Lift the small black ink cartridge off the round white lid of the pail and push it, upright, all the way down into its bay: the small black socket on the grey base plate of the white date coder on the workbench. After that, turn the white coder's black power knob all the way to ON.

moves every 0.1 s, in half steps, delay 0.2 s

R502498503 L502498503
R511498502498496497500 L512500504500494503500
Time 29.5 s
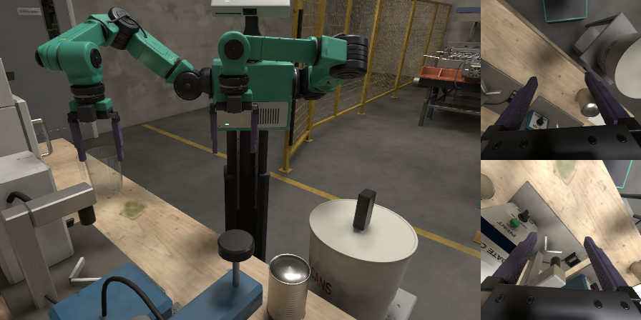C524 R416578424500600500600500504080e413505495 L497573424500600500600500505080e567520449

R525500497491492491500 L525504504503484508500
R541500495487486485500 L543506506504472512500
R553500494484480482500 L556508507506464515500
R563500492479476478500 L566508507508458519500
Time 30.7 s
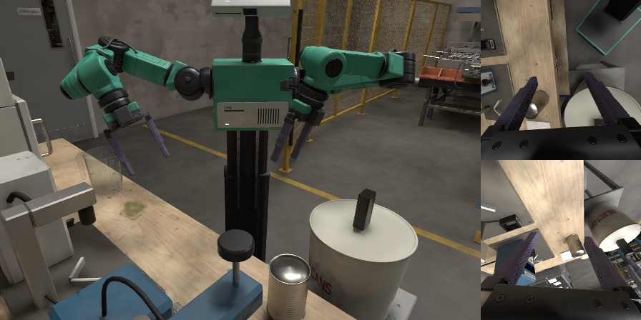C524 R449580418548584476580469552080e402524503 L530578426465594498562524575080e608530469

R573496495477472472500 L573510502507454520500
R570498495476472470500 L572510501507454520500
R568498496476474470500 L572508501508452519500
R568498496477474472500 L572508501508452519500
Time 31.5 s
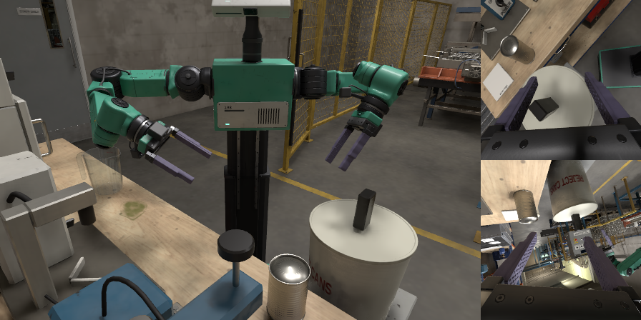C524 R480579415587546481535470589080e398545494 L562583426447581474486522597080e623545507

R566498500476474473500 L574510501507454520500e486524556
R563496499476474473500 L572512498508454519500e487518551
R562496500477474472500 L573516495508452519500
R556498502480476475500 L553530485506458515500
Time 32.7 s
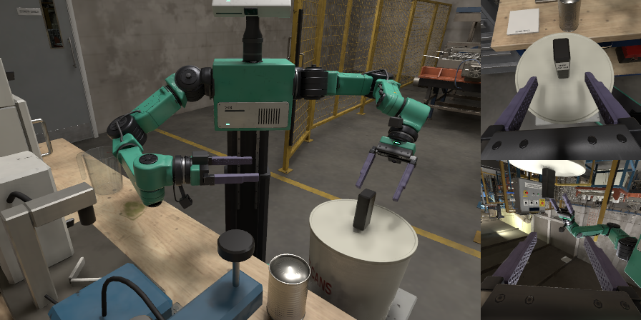C524 R509579414599503513487500599080e416577471 L585598417452571448426499567080e620550523

hold
hold
R497498500 L498498501
hold
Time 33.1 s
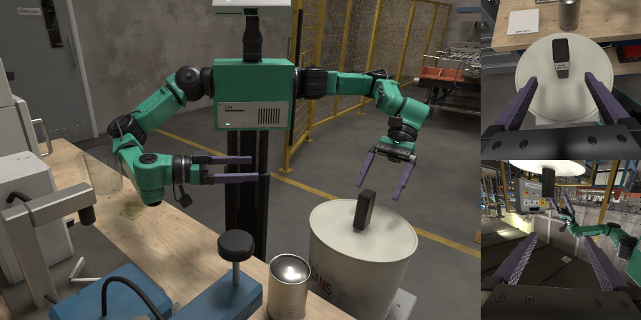C524 R509579414599504513487500599080e416577471 L585597417452571448426500567080e620550523

hold
hold
L497500500
L485516489
L474536477
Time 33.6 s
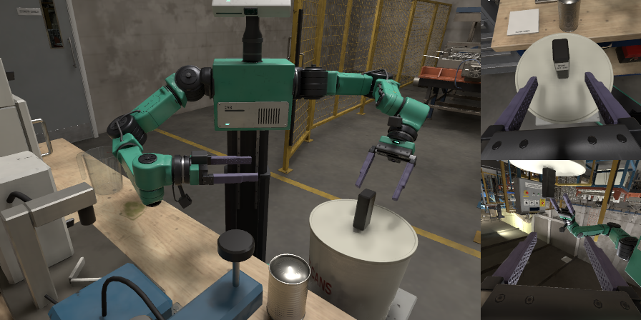C524 R509579414599504513487500599080e416577471 L585597417452571448426500567080e620550523

L464550469
L461552466499500498500
L465544471
L473532480
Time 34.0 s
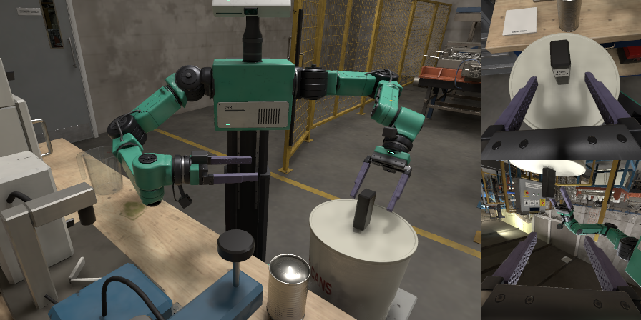C524 R509579414599504513487500599080e416577471 L580605413452571448426499568080e622549516

L485516493
L496504501
hold
hold
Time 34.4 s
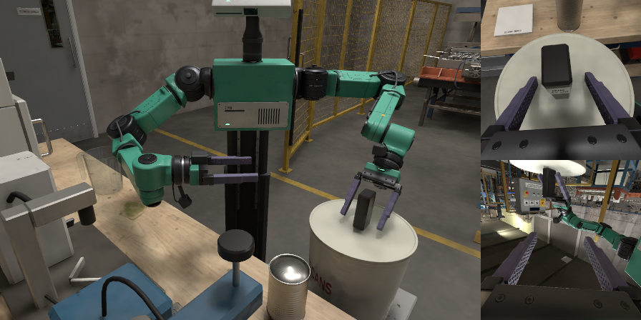C524 R509579414599504513487500599080e416577471 L574612407452571448426500568080e623548508

hold
hold
hold
L501498502
hold
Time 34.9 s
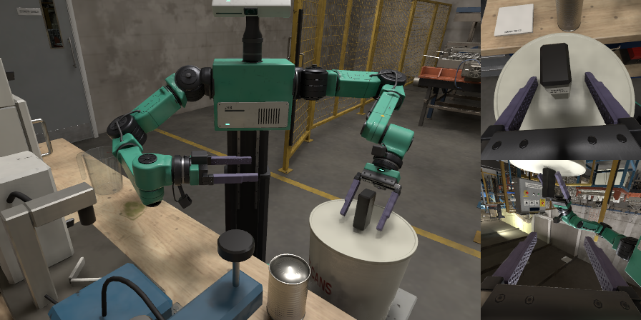C524 R509579414599504513487500599080e416577471 L574612407453571448426500568080e623548508

hold
L500498503
hold
L500498503500500500460
L500498503500500500460
L500498503500500500460
hold
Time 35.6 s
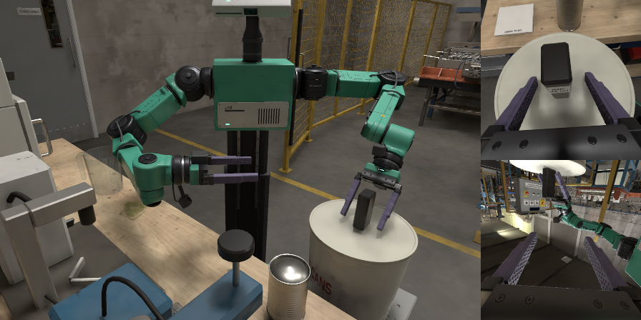C524 R509579414599504513487500599080e416577471 L575612408452571448426500567080e623548508

L498498501500500500460
L498498501500500500460
hold
hold
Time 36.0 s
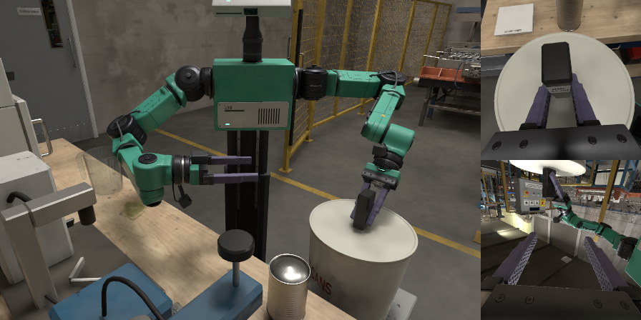C524 R509579414599504513487500599080e416577471 L575612408452571448426500567028e623548508

L500484503
L500456503
L485430506500506497500
L461412511503518493500
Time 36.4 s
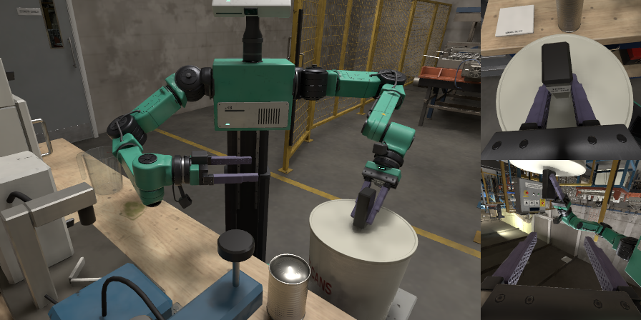C524 R509579414599504513487500599080e416577471 L575610408453571448426500567028e623548508

L433422516506530488500
L405456521512540482500
L389484523512548479500
L386496522511550477500e478470393
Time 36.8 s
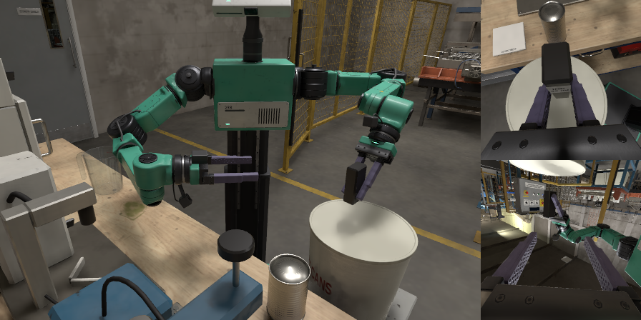C524 R509579414599504513487500599080e416577471 L561594411450578462442503581028e623546502

R508498504 L394500524509548479500e467466391
R525498507 L407500525509542481500e462468405
R543500511 L425500522510534486500e456472418
R555500512 L447500515506524491500
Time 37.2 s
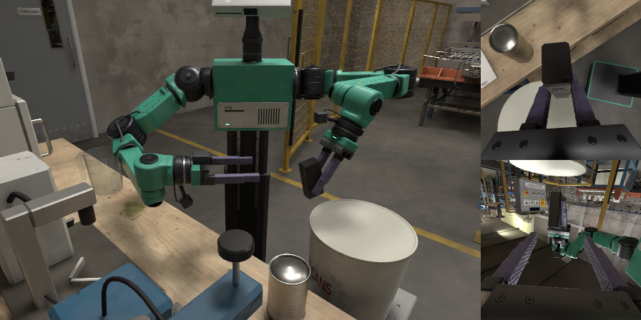C524 R511579414599504513487500599080e416577470 L541594415454587484471503596028e618541484

R563500512 L470500509501514494500
R564500511 L489498505500506497500
R557502511
R543500509
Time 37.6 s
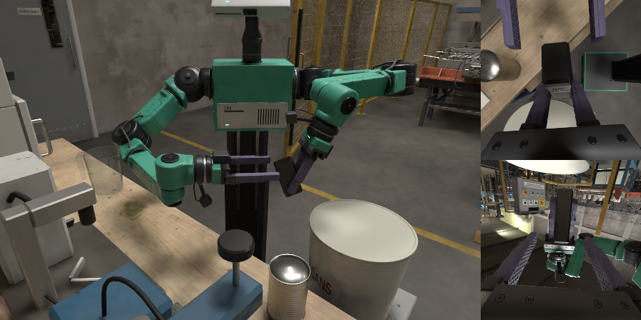C524 R525579416599503514486500599080e422581466 L530594417459591494487500599028e611536471

R526500506
hold
hold
hold
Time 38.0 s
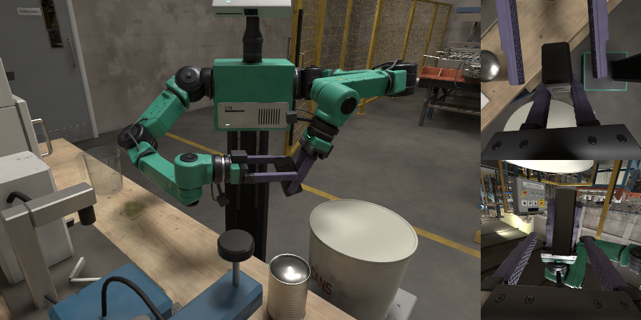C524 R531580417599504514486500599080e425582465 L531594417458591494487500599028e611536471

hold
hold
R501498504
R502498506 L501498504
hold
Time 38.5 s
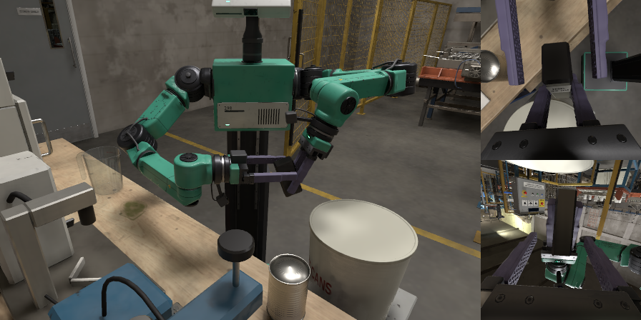C524 R531580417599504513487500599080e425582465 L530594417458591494487500599028e611536471

hold
hold
R500498503499500498460
R500498503499500498460
R500498503500500500460
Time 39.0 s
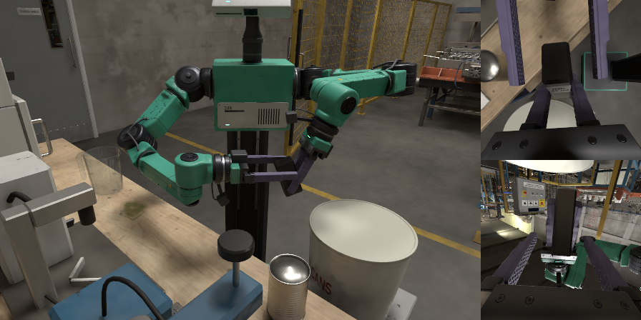C524 R531579417599503513487500599080e425582465 L531594417458591494487500599028e611536471

R500498503500500500460
R500498503500500500460
hold
L500498503
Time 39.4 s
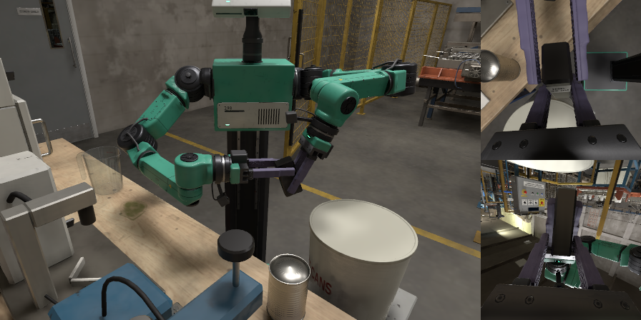C524 R531579417599503513487500599027e425582465 L531594417459591494487500599028e611536471

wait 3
L500498503500500500540
L500498503500500500540
L500498503500500500540
L500498503500500500523
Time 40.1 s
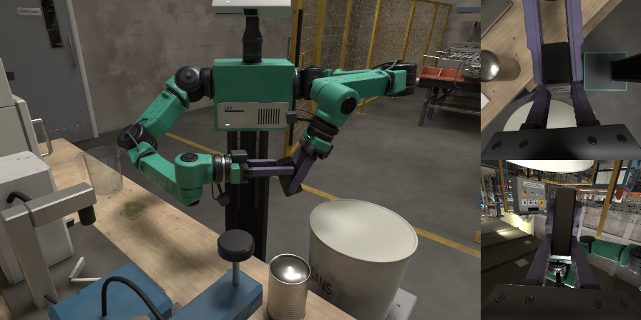C524 R531579417599503513487500599028e425582465 L531594417458591494487500599042e611536471

hold
hold
hold
hold
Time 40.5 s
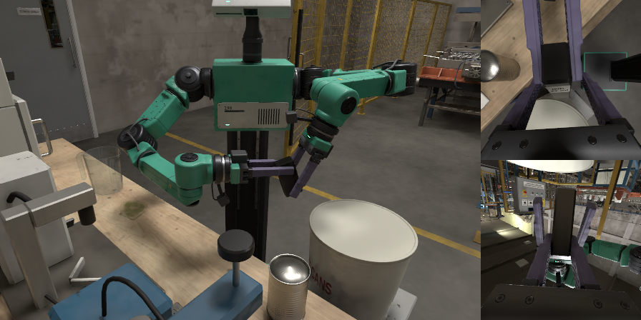C524 R531579417599503513487500599028e425582465 L531594417458591495487500599080e611536471

R484498502500502500500 L505488504
R458498496500504500500 L515466504
R437498484501516502500 L522446507
R424500469505534504500 L527434507
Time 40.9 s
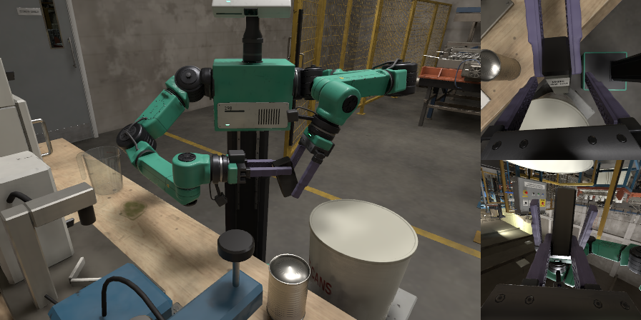C524 R527579416599503511489500599028e422582467 L532591417458591494487500599080e612536472

R422502462508546504500 L531428510
R429504459510552503500 L533428508
R437504456508554501500 L529438506
R439504455508554504500 L522454504
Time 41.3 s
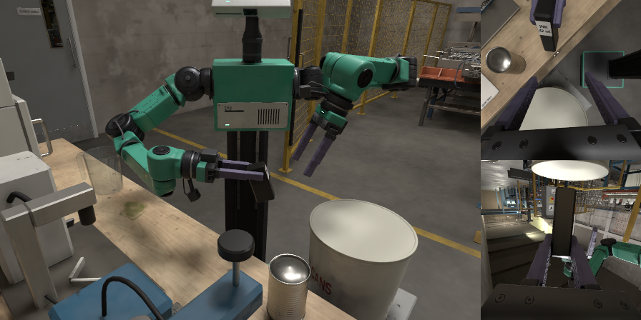C524 R510580408598507480521495598028e410576480 L539576419458591494487500599080e614533477

R439506455508554504500 L514472502
R437506456508554504500 L506488501
R433504457508556504500
R432504460508556504500
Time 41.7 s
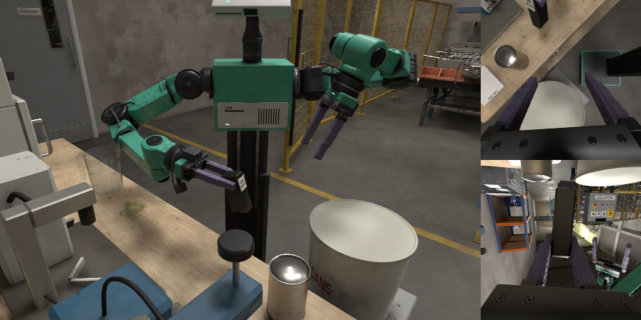C524 R498582399584512447554491584028e405573489 L542569419458591494487500599080e614532478

R431506461508556504500
R429506462508556504500
R429504462508556504500
R427504463510556503500
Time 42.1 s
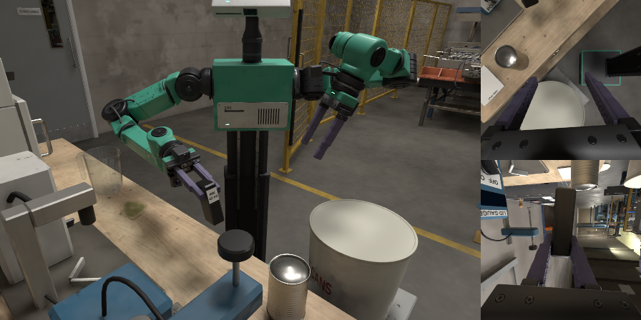C524 R483583390555519419584489554028e404571495 L542569419458591495487500599080e614532477

R427504466510556503500
R428504468508558504500
R429504469508558504500
R430506471508556504500e548548451
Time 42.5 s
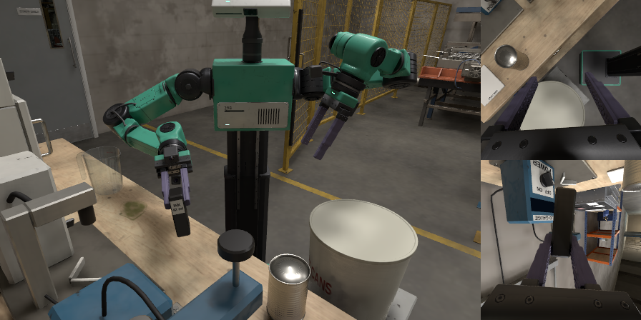C524 R467584382517526405598489514028e405574492 L542569419459591495487500599080e614532477

R429506472508556504500
R430504474508556504500
R431508475509554506500
R431518475509554506500
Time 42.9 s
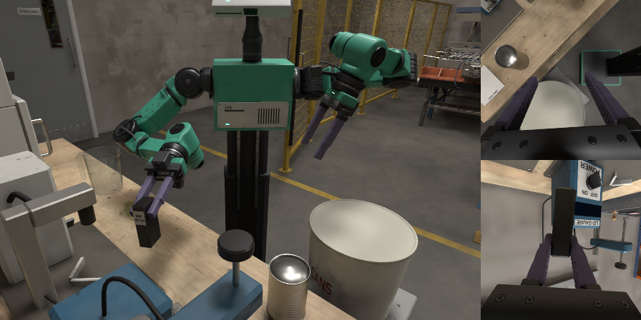C524 R449587375470533410594494467028e418586479 L542569419459591495487500599080e614532477

R442538480508548504500
R459564487504538502500e544512469
R477570492501522502500
R492558499501508502500
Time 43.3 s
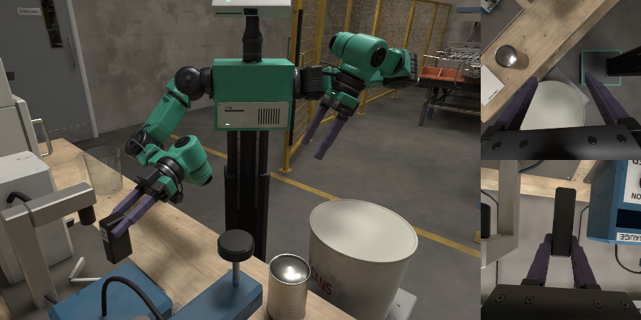C524 R437593370442537427578499438028e427590471 L542569419459591495487500599080e614532478

R500538503
R502514503
hold
R501498502
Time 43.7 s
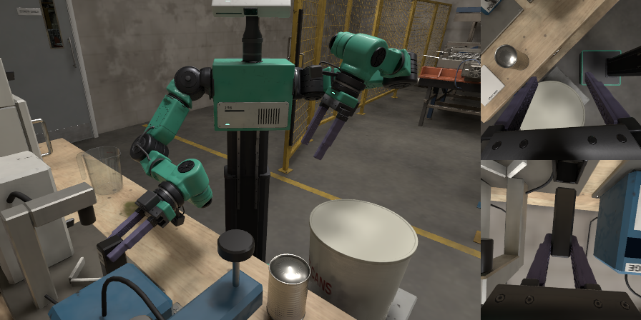C524 R434605369437537431574501433028e431592470 L542569419458591494487500599080e614532478

hold
R501502502499500498500
R502510503
R501520504
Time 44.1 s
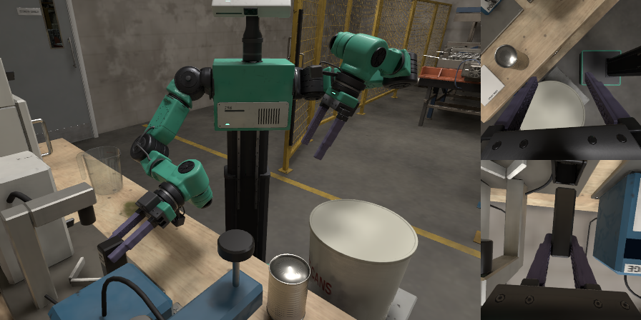C524 R435605369437537431574500433028e431592470 L542569419458591495487500599080e614532478

R501524504502500499500
R501524502
R501524502
R500524503
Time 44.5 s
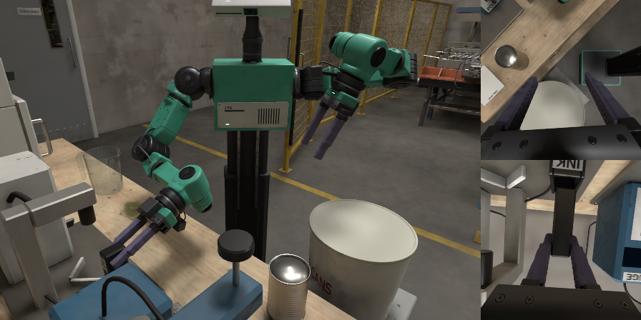C524 R435611370438538432574500433028e432593471 L542569419458591495487500599080e614532478

R500522503
R500520503
R500520503
R501518502
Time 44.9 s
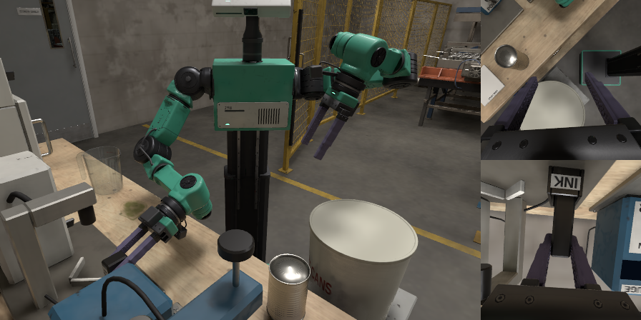C524 R435616369438538432574500433028e433594472 L542569419458591495487500599080e614532478

R500516503
R500512503
R500508503
hold
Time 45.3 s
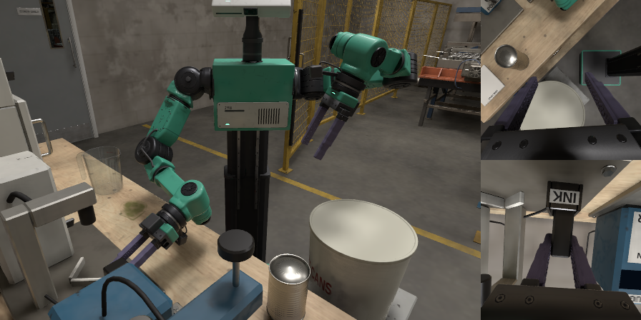C524 R435620369438538432574500433028e434595472 L542569419458591495487500599080e614532478

hold
R500508503
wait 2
R498500501500500500500
hold
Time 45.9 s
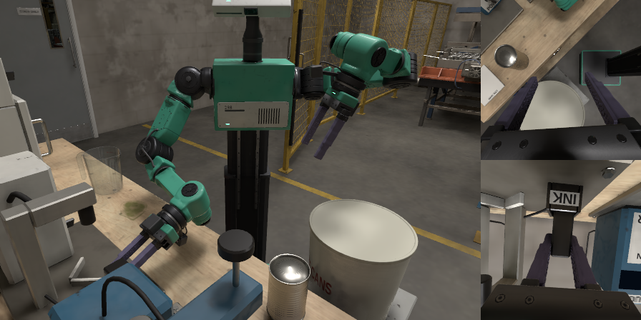C524 R435620370437537431574500433028e434595472 L542569419458591494487500599080e614532477

hold
hold
R500498503
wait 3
R498498501500500500528
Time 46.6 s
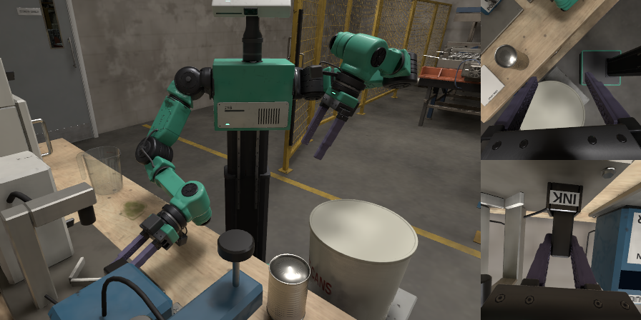C524 R435620369437537431574500433028e434595472 L542569419458591495487500599080e614532478

hold
hold
hold
R503498508
R518492522499500498500
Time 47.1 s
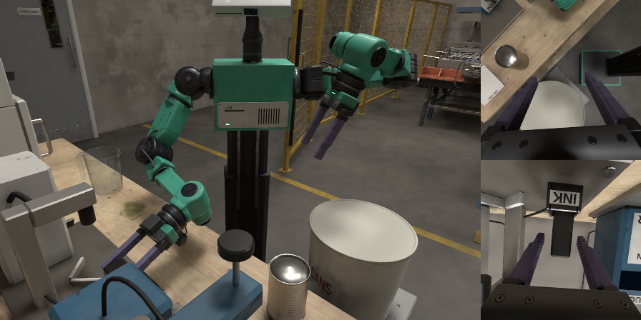C524 R435620369437537431574500433056e434595472 L542569419458591495487500599080e614532478

R532486538
R546474558500502500500
R546466575506502501500
R517464593520504503500
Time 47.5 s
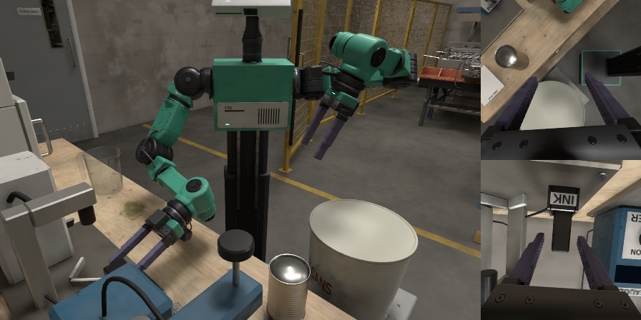C524 R440618375438538431574499433056e434597476 L542569419458591495487500599080e614532478

R475468603533508506500e473496527
R433480599543512506500e455486527
R403490591549512507500
R392492587552512507500
